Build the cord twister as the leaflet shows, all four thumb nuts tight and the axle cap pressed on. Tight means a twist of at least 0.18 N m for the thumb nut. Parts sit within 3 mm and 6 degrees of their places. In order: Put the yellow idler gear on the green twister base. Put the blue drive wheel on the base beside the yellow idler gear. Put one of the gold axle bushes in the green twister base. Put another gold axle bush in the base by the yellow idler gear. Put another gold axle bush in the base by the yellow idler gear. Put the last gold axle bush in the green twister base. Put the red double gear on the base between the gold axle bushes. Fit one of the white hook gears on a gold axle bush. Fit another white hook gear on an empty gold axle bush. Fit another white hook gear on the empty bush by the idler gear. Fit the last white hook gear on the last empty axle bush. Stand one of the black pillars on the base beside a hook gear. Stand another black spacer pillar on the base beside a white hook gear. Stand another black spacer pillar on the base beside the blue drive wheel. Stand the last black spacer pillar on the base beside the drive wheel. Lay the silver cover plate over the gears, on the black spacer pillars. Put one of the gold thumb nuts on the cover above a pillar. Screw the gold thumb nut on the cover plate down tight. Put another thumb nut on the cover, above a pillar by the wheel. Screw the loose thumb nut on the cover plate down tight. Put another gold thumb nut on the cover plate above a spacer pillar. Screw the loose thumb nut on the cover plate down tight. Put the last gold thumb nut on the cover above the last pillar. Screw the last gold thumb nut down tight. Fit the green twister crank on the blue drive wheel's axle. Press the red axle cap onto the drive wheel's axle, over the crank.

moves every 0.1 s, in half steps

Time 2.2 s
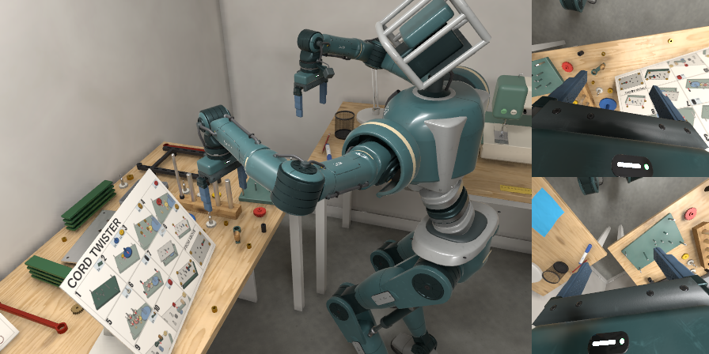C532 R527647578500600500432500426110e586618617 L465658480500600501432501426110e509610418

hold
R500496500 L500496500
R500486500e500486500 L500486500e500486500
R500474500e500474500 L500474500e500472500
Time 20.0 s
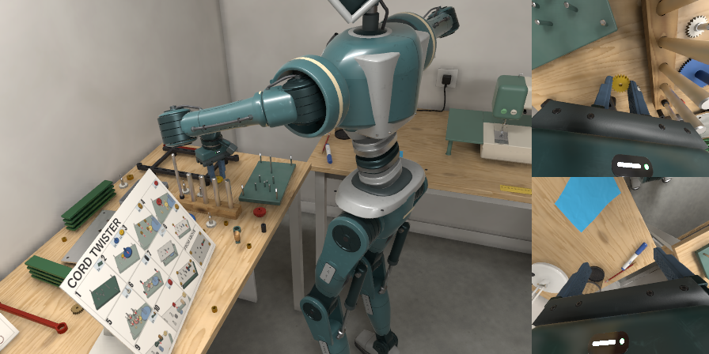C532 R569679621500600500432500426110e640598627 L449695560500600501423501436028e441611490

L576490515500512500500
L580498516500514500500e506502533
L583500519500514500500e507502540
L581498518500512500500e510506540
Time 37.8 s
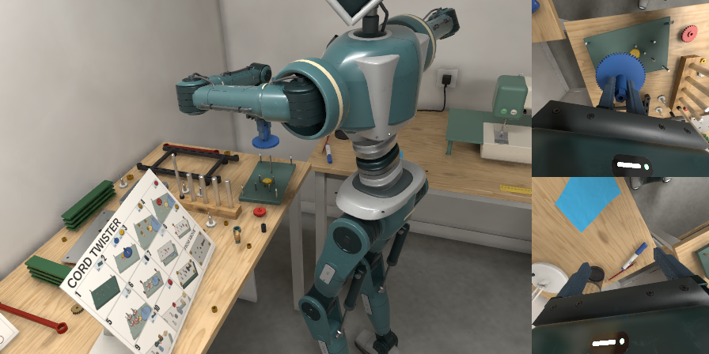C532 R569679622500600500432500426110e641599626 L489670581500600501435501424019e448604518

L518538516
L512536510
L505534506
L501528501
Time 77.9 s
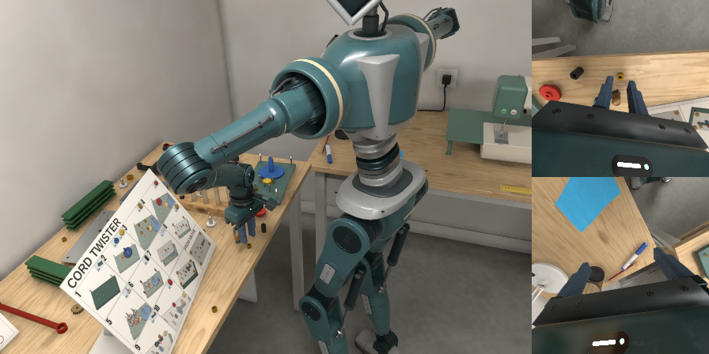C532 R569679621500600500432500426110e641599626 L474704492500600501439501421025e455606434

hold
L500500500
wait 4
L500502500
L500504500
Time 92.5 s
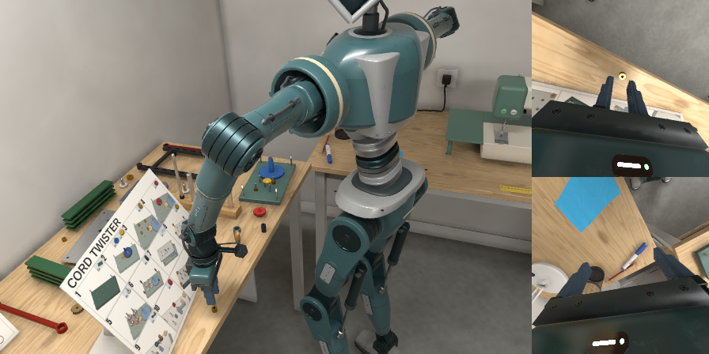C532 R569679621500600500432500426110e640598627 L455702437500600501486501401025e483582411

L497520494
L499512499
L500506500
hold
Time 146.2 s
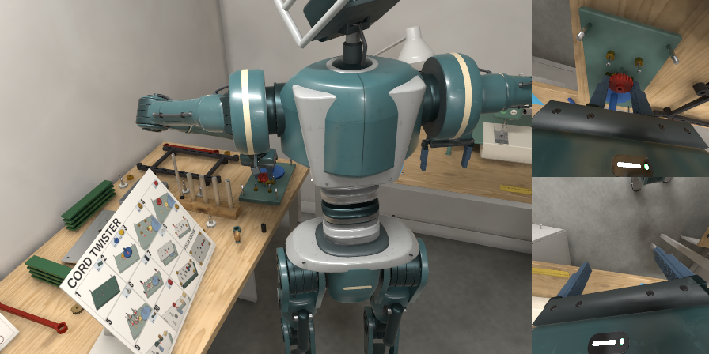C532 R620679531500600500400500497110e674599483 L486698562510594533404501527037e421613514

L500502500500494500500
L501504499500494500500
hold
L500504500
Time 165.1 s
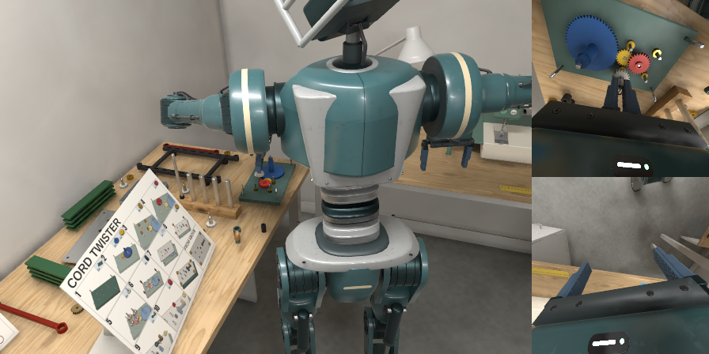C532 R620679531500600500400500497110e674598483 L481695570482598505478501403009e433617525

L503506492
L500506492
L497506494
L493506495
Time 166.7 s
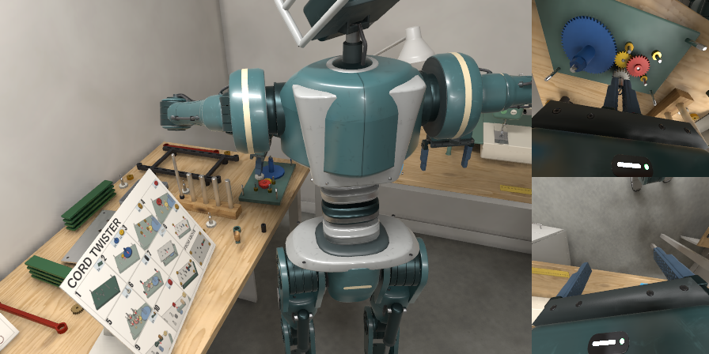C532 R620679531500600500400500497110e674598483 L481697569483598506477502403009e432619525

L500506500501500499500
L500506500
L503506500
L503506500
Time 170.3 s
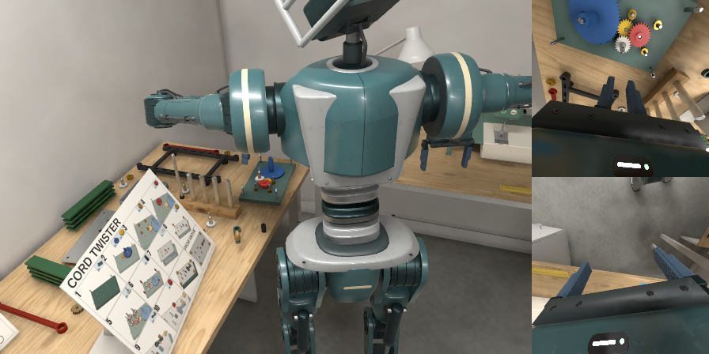C532 R620679531500600500400500497110e674598483 L468685569483598505482502402022e425613519

L411496498500490500500e461478457
L410498496500490500500e465484456
L411500495499490501500e471488459
L412500496500488500500e475488461
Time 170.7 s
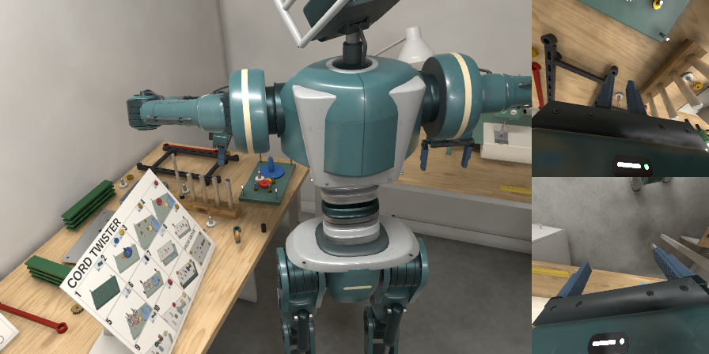C532 R620679531500600500400500497110e674599483 L449685569483598504490502401022e417609509

L410500496500488500500e477488464
L408500495499490501500
L408498495499490501500
L412498496500490500500
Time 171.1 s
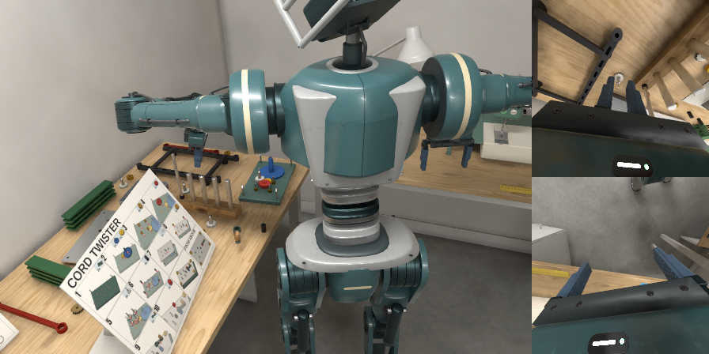C532 R620679531500600500400500497110e674599483 L428684568482598502499501400022e412606501

L421504497500490500500
L435516497500492500500
L449530498500494500500
L472540499
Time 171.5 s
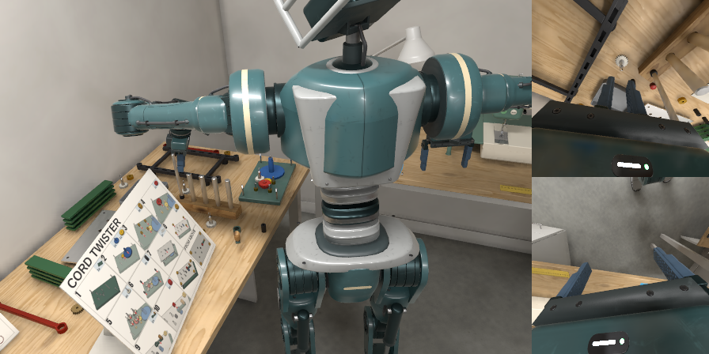C532 R620679531500600500400500497110e674599483 L415689567483598500504501400022e411607498

L490544498
L500540500
L503530500
L503520500
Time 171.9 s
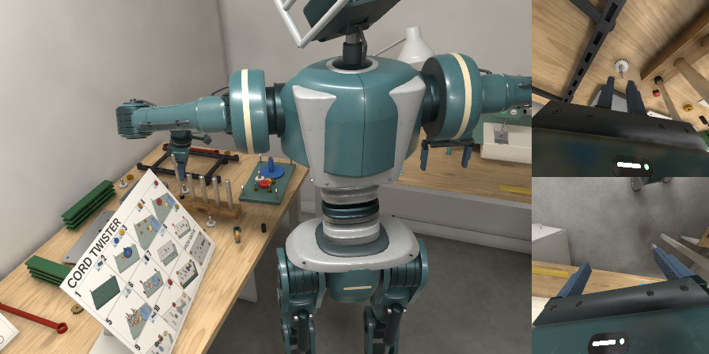C532 R620679531500600500400500497110e674599483 L415697567482598500504501400022e412610500

L503512500
L500506500
hold
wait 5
L500502500
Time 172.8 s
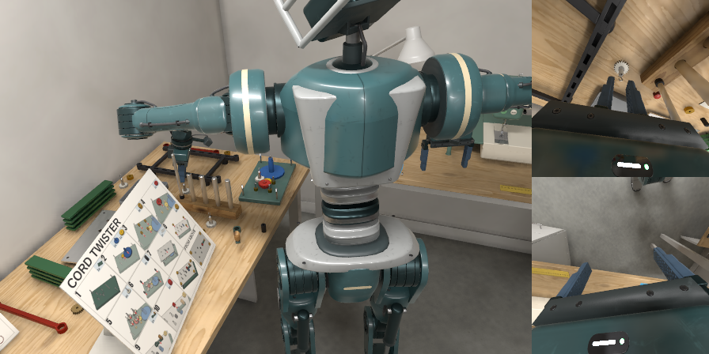C532 R620679531500600500400500497110e674599483 L415698567482598501504501400022e412611500

L500504500
L500506500
L500508500
L501512499499500501500
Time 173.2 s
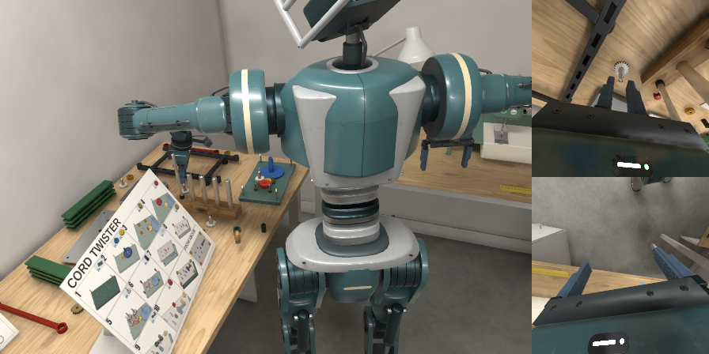C532 R620679531500600500400500497110e674599483 L415699567482598501504501400022e413611501

L501512499
L500510500
L500510500
L501510501
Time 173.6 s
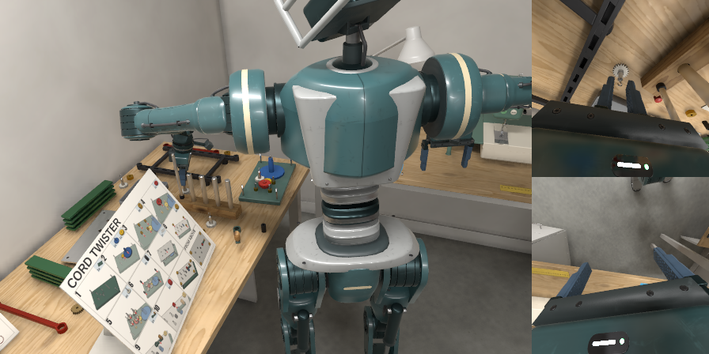C532 R620679531500600500400500497110e674599483 L415701567482598500504501400022e413612502

L501510501e504498507
L499512501
L497512500
L499512499
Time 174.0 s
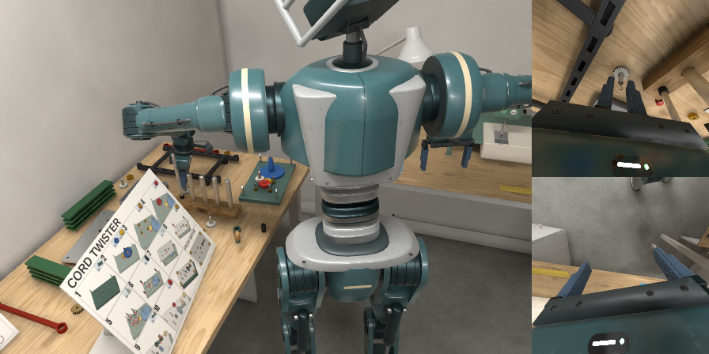C532 R620679531500600500400500497110e674598483 L415704567482598500504501400022e414613503

L500510500
L500512500
L500512500
L500510500
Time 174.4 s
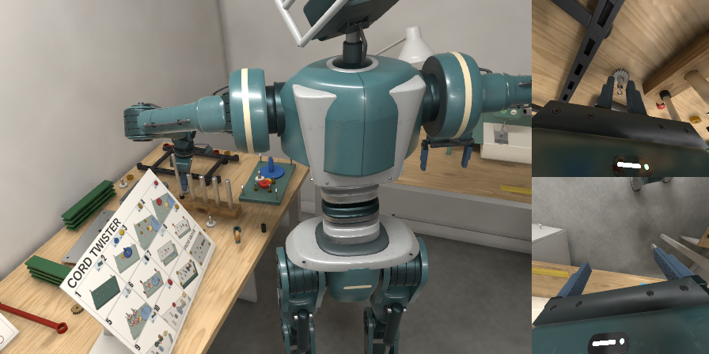C532 R620679531500600500400500497110e674598483 L415707567482598500504501400022e415614504

L500506500
hold
hold
L500500500500498500496
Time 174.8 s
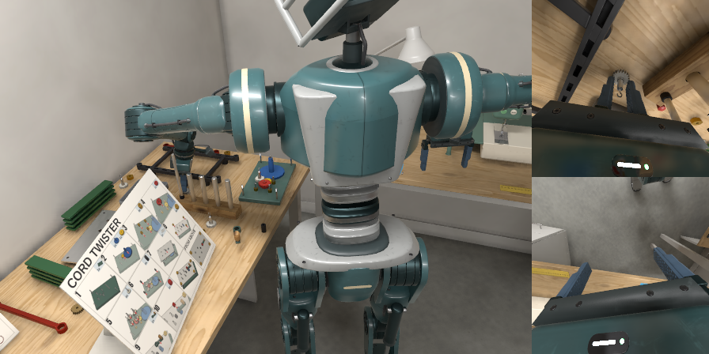C532 R620679531500600500400500497110e674598483 L415708567482598500504501400021e415614504

hold
L500500500500500500496
hold
L500500500500500500496
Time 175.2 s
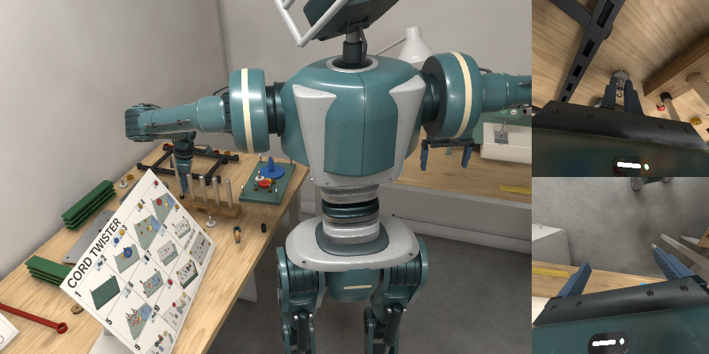C532 R620679531500600500400500497110e674598483 L415708567482598500505501400010e415614504

hold
L500500500500500500497
hold
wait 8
L500494500
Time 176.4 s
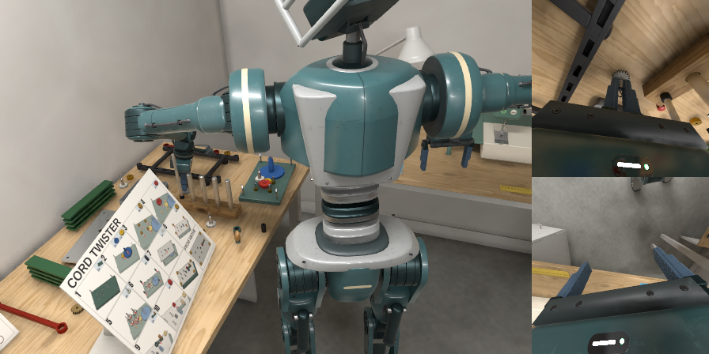C532 R620679531500600500400500497110e674598483 L415708567482598500505501400009e415614504

L500486500
L499474501
L499462501
L501452501
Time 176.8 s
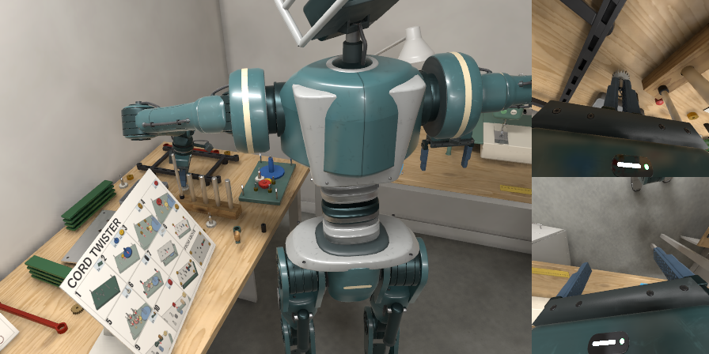C532 R620679531500600500400500497110e674598483 L415702567482598500505501400009e414612502

L504442499
L519434497500502500500
L536438494500504500500
L558458490500506500500
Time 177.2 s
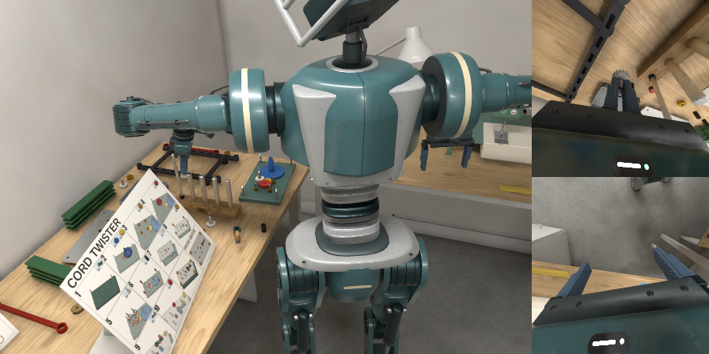C532 R620679531500600500400500497110e674598483 L419689566482598501503501400009e411607499

L576480488499506499500e501492507
L584492488499506499500
L584494491500506500500
L584498488500508500500
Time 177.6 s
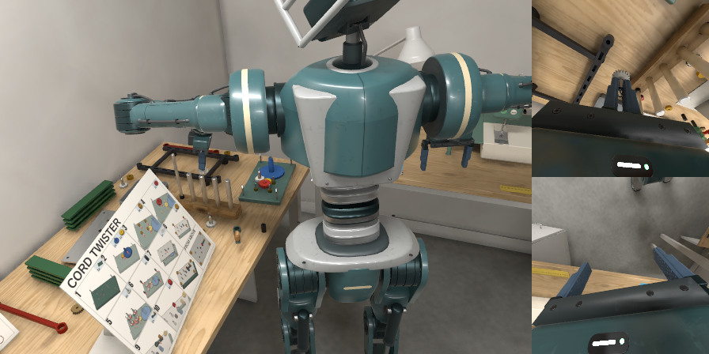C532 R620679531500600500400500497110e674599483 L436685564482598502498501400009e412607501

L585500487499508499500
L584500488500506500500
L581500488500506500500e521508535
L574500489499506499500e521506535
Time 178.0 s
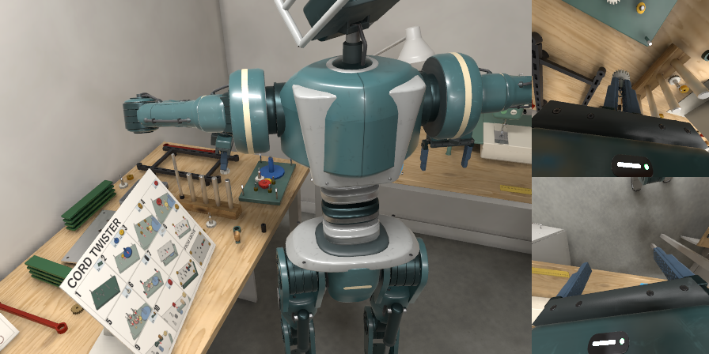C532 R620679531500600500400500497110e674598483 L455685561482598502493501400009e416609507

L570500490499506499500
L563502491500506500500
L556500492500506500500
L548504494
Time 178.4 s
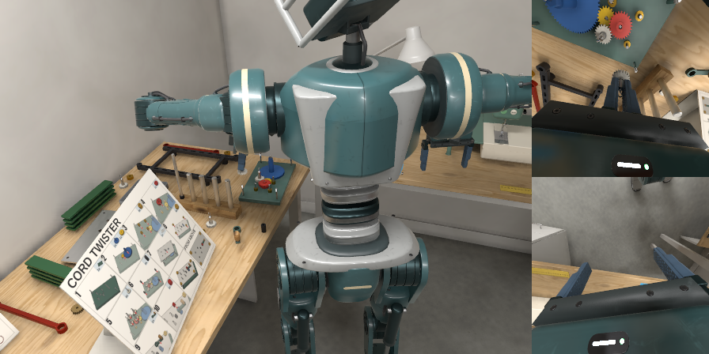C532 R620679531500600500400500497110e674599483 L469685559482598503488501401009e420612514

L541510495500504500500
L533518494
L524524497500502500500
L513524499
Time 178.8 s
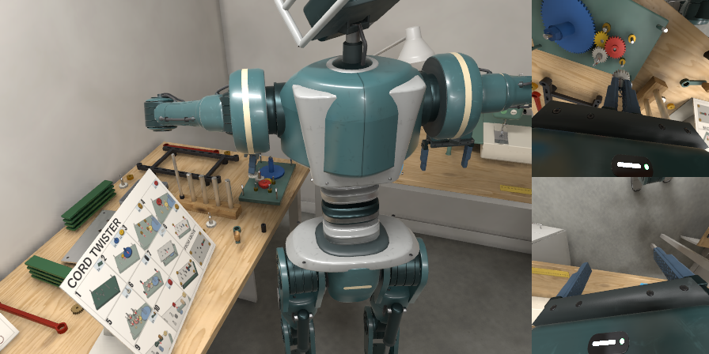C532 R620679531500600500400500497110e674599483 L477689558482598503486501401009e425615518

L507520499
L503514500
L500510500
hold
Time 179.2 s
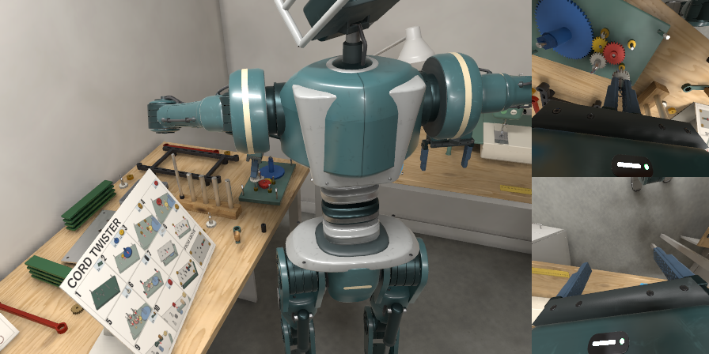C532 R620679531500600500400500497110e674599483 L477693558482598503486501401009e426617519

hold
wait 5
L500502500
L500508500500502500500
L500512500
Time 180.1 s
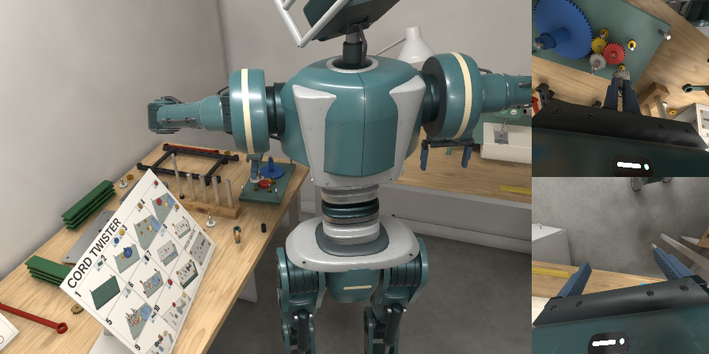C532 R620679531500600500400500497110e674599483 L477693558482598503485501401009e426617518

L499510499
L499508499
L500506500
L501504501e503496506
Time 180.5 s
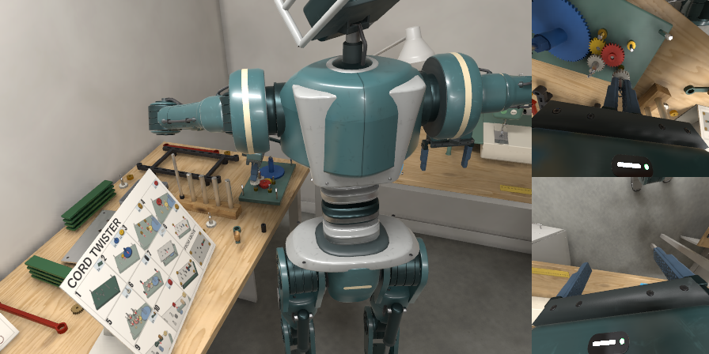C532 R620679531500600500400500497110e674599483 L477695558482598503485501401009e426618518

L501506501
L500508500
L500500500
hold
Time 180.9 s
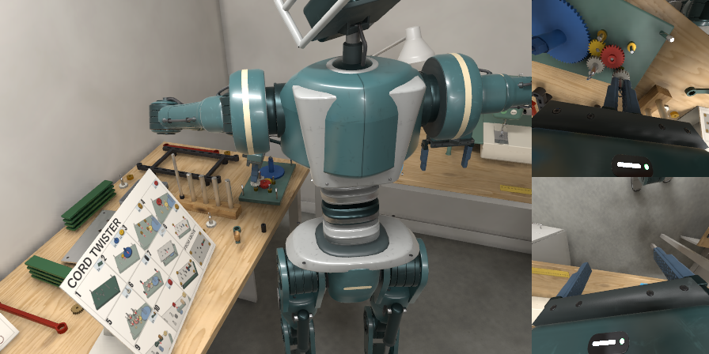C532 R620679531500600500400500497110e674599483 L477696558482598503485501401009e426618519

hold
hold
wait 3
L500502500
L500504500
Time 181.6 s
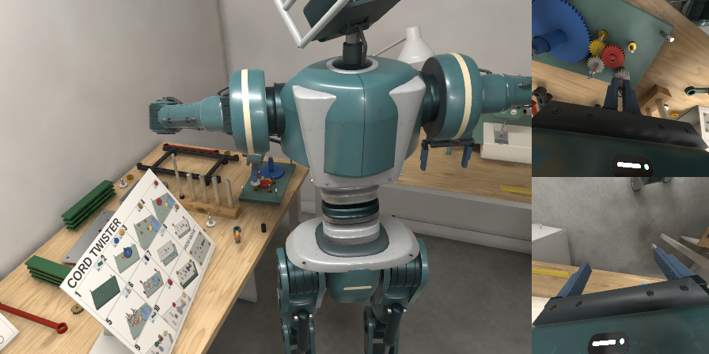C532 R620679531500600500400500497110e674599483 L477696558482598503485501401009e426618519

L500506500
L500506500
L500506500
L500506500
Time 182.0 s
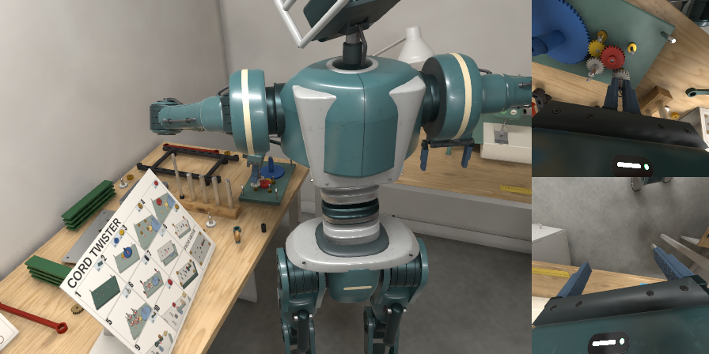C532 R620679531500600500400500497110e674599483 L477698558482598503485501401009e427618519

L500506500
L500506500
L500506500
L500506500
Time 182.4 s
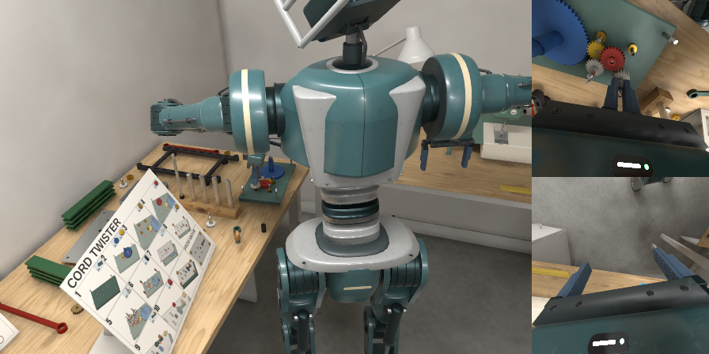C532 R620679531500600500400500497110e674599483 L477699558482598503485501401009e427619519

L500506500
L500506500
L500506500
L500506500
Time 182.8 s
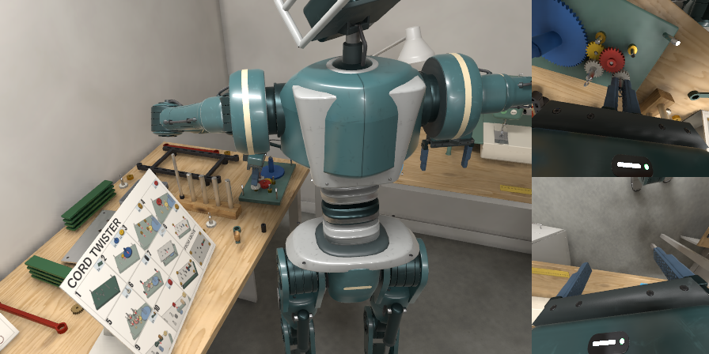C532 R620679531500600500400500497110e674599483 L477700558482598504485501401009e427620519

L500506500
L500506500
L500506500
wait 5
L500504500
L501504501
L501506499
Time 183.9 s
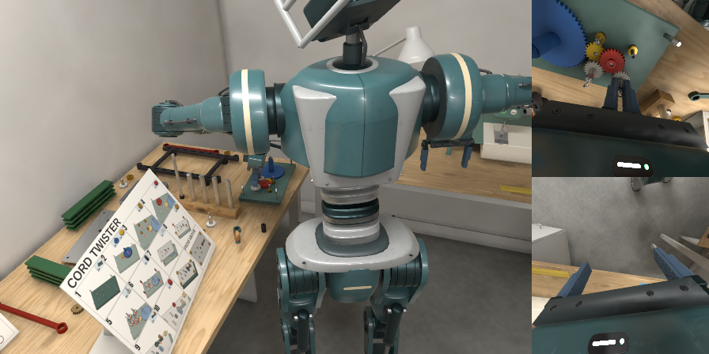C532 R620679530500600500400500497110e674599483 L477701558482598504485501401009e427620519

hold
L500504497
hold
L497506497
hold
L496506498
L497506500
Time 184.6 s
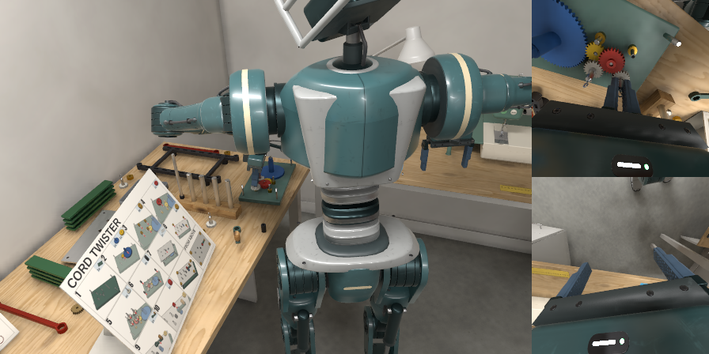C532 R620679531500600500400500497110e674599483 L477701558482598504485501401009e427620519

L496506501
hold
L497506503
L498506504
hold
L500504506
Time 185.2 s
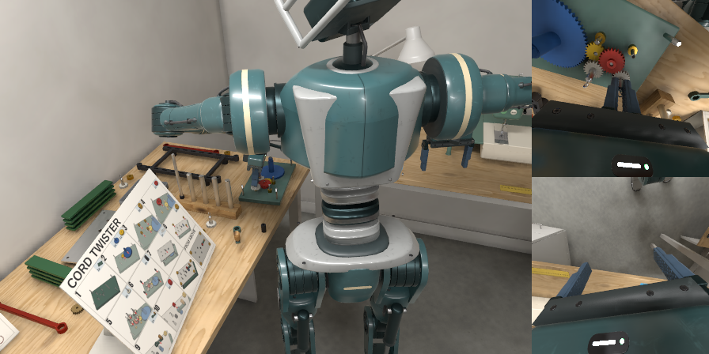C532 R620679530500600500400500497110e674599483 L477701558482598503485501401009e427620519

L501504504
L503504503
hold
L506504503
L506506500
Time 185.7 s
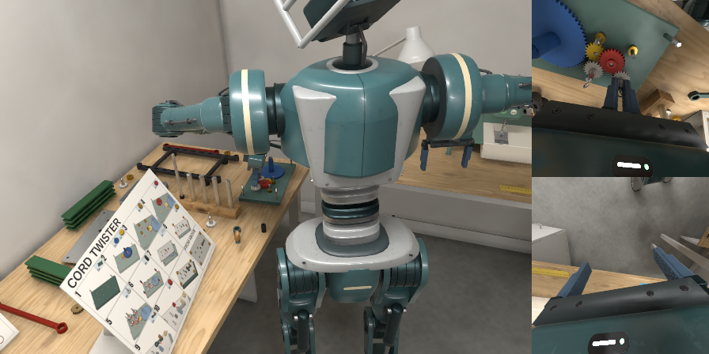C532 R620679530500600500400500497110e674599483 L477701558481598503485500401009e428620519

L504504499
hold
L503504497
L503506494
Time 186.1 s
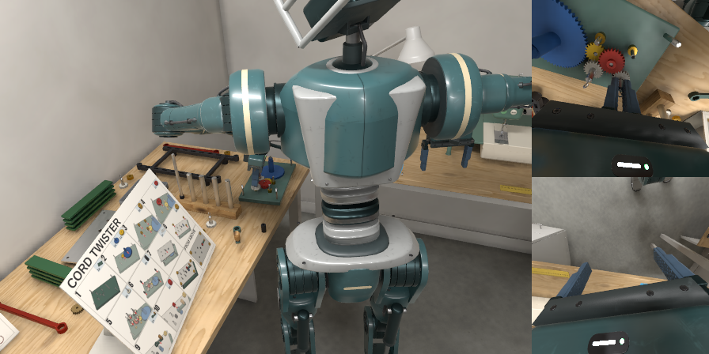C532 R620679531500600500400500497110e674599483 L478701558481598504485501401009e427620519

L502506496
L499506496
L497506494
L496506496
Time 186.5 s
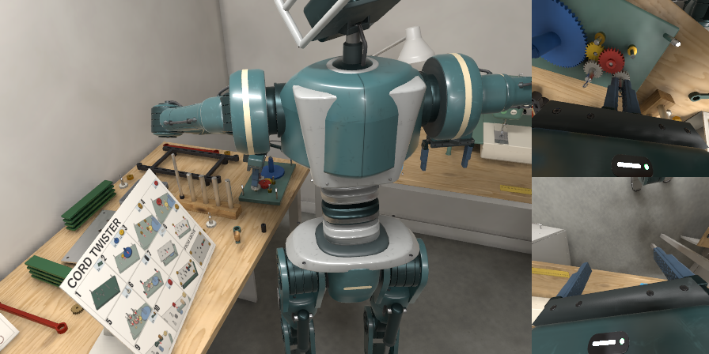C532 R620679531500600500400500497110e674599483 L477701558482598504485502401009e427620519

L496506498
L493506498
hold
L493506501
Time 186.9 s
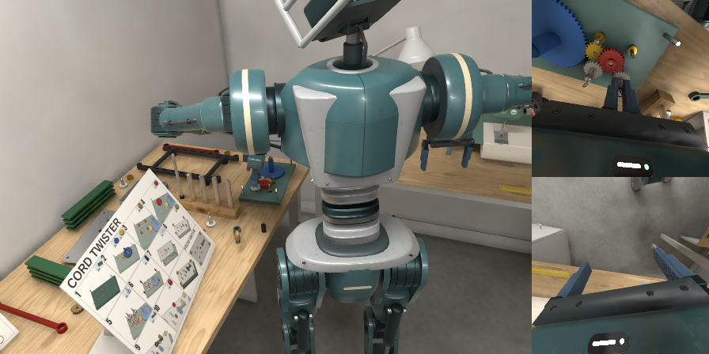C532 R620679530500600500400500497110e674599483 L477701558483598504485501401009e427620518

L493506504
hold
L496506504
L495506507
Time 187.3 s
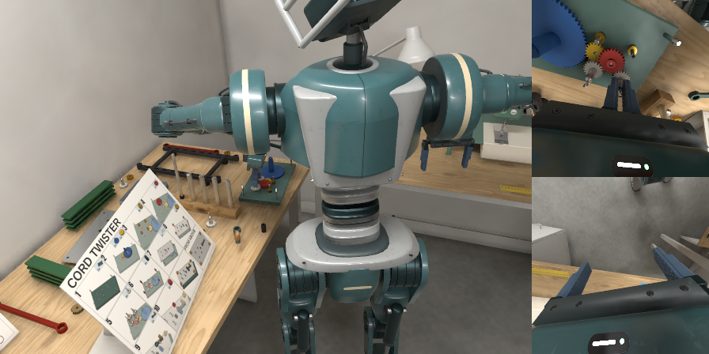C532 R620679530500600500400500497110e674599483 L477701558483598503485500401009e427620519

hold
L498506507
L500504506
hold
L503504506
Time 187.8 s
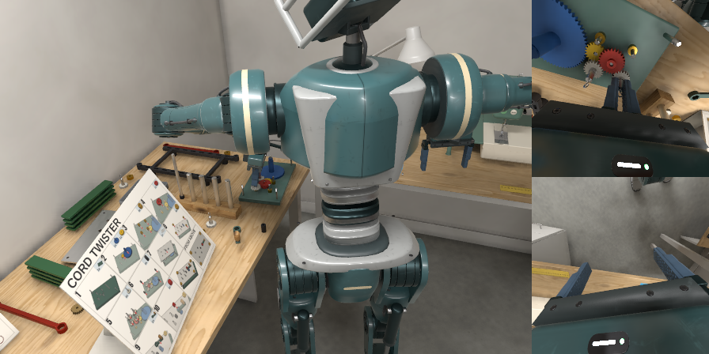C532 R620679530500600500400500497110e674599483 L477701558482598503485500401009e427621519

L501504504
L503504503
L501504501
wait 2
L499504501
L501504501
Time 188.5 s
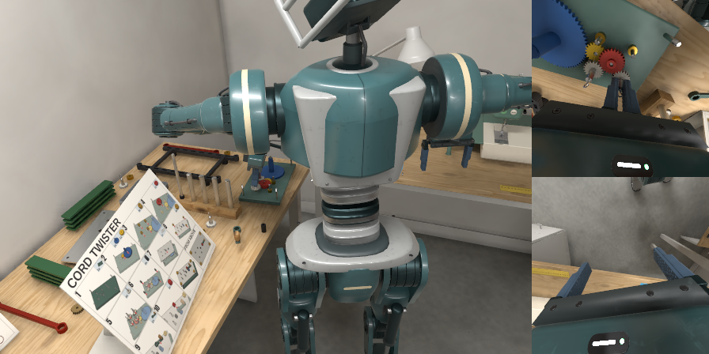C532 R620679530500600500400500497110e674599483 L477701558482598503485501401009e427621519

L501506501
L499506501500504500500
hold
L501504501501496499500
L499504501501492499500
